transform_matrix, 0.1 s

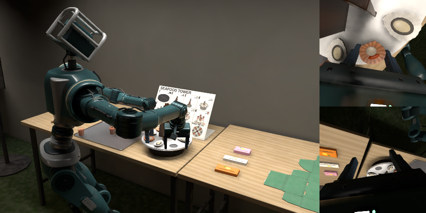R 401 -330 947, 13 29 -95, -91 42 0, 82. L 420 18 832, 0 -1 -100, -67 -74 0, 61. Base. Camera -181 -1388 1543, 40 86 -32, 90 -43 0
right matrix: -0.394 -0.910 0.132 0.401 -0.863 0.416 0.288 -0.330 -0.317 -0.001 -0.948 0.947; gripper: 0.082
left matrix: 0.741 -0.672 0.001 0.420 -0.672 -0.741 -0.006 0.018 0.005 0.003 -1.000 0.832; gripper: 0.061
base: 0.000 0.000 0.000

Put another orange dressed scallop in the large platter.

right matrix: -0.393 -0.910 0.130 0.401 -0.864 0.414 0.288 -0.330 -0.317 0.001 -0.949 0.947
left matrix: 0.742 -0.670 -0.001 0.421 -0.670 -0.742 -0.006 0.019 0.003 0.005 -1.000 0.831; gripper: 0.075
